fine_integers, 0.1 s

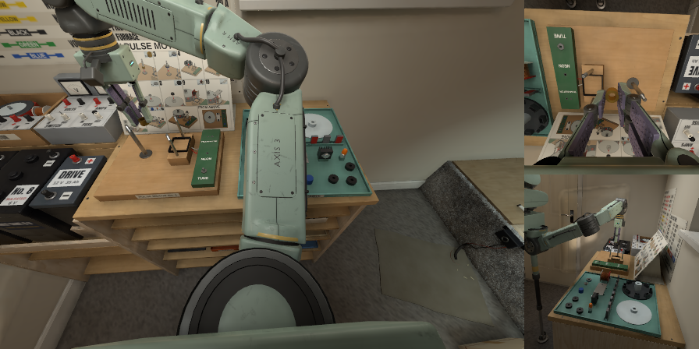R 662 283 190, -1 -1 -100, -4 100 -1, 19. Base. Head -3 52. Camera 231 -4 468, 62 -4 -78, -6 -100 0
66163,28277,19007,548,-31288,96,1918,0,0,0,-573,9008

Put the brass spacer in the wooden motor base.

67613,32601,18707,553,-31409,11,955,-5,-16,0,-546,8987
